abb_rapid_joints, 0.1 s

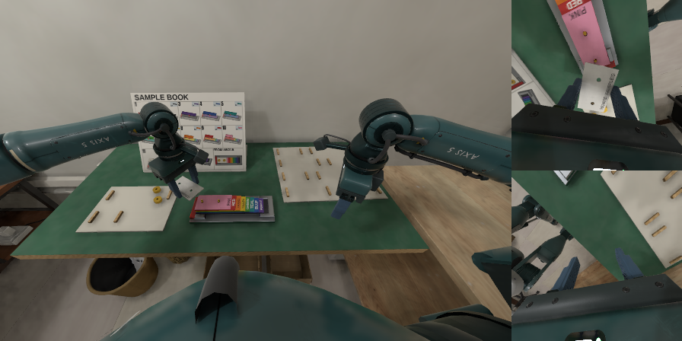R joints 74 68 -67 133 -88 100 11, 327 -253 1027, 0 0 -100, 80 -60 0, 66. L joints 89 35 -91 97 -90 89 110, 472 136 990, 0 0 -100, -75 67 0, 54. Torso joints 434. Base. Camera 111 -13 1367, 72 -11 -68, -16 -99 0
T_ROB_R: MoveAbsJ [74.5,68.1,-66.9,133.0,-88.2,100.2,10.6], vmax, fine, tool0;
T_ROB_R: g_MoveTo 65.9;
T_ROB_L: MoveAbsJ [89.5,35.2,-91.3,97.3,-90.5,88.6,110.4], vmax, fine, tool0;
T_ROB_L: g_MoveTo 53.9;
Set_torso [434.3];
Set_base [0.0,0.0,0.0];

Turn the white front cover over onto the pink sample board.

T_ROB_R: MoveAbsJ [74.3,68.2,-67.1,133.1,-88.4,99.9,10.5], vmax, fine, tool0;
T_ROB_L: MoveAbsJ [90.0,32.8,-92.2,97.7,-90.1,88.0,122.1], vmax, fine, tool0;
T_ROB_L: g_MoveTo 43.9;
Set_torso [436.0];
